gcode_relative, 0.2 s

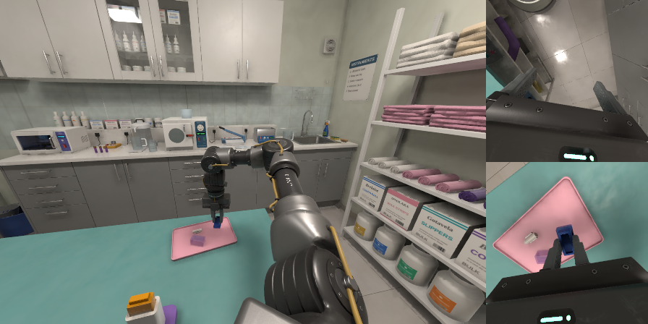R 443 -559 78, 0 0 -100, -92 -39 0, 22. L 445 441 263, 0 0 -100, 0 100 0, 110. Base. Head -64 20. Camera 91 -84 558, 41 -85 -34, -90 -44 0

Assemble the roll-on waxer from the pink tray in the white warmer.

T1 G91 G1 X-2.3 Y21.2 Z15.6 A-0.2 B0.3 C6.6 S0.3
